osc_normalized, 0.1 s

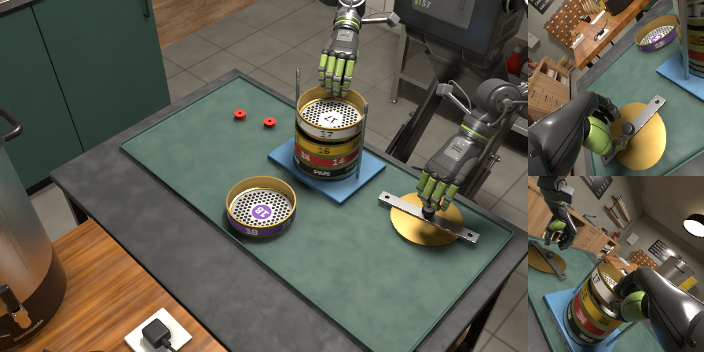R 439 -18 169, 43 24 -87, 72 49 49, 0, tips 15 42 123, 22 58 125, 4 54 126, -12 59 121, -28 66 109. L 488 281 90, 0 0 -100, -100 8 0, 34, tips 15 -22 124, 21 -71 125, 4 -71 125, -13 -72 122, -27 -74 109. Camera 1241 614 899, -47 -54 -70, -73 68 -3

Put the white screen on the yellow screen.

[0.005, -0.005, -0.005, 0.014, -0.014, 0.000, 0.99, 0.000, 0.000, 0.000, 0.000, 0.000, 0.000, 0.000, 0.000, 0.000, 0.000, 0.000, 0.000, 0.000, 0.000, 0.000, 0.000, 0.000, 0.000, 0.000, 0.000, 0.000, 0.29, 0.000, 0.000, 0.000, 0.000, 0.000, 0.000, 0.000, 0.000, 0.000, 0.000, 0.000, 0.000, 0.000, 0.000, 0.000]
